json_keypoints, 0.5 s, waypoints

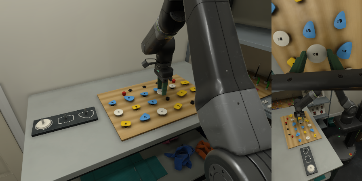R 601 -133 76, 0 0 -100, 99 -13 0, 49. Base. Camera -32 250 519, 80 -31 -52, -37 -93 -2
{"arm": {"points": [601.7, -133.4, 196.2, 567.3, -128.9, 76.3, 635.5, -138.1, 76.2]}, "base": [0.0, 0.0, 0.000]}

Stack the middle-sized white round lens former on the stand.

{"arm": {"points": [614.5, 46.9, 200.1, 581.9, 49.7, 80.2, 646.6, 44.2, 80.1]}}
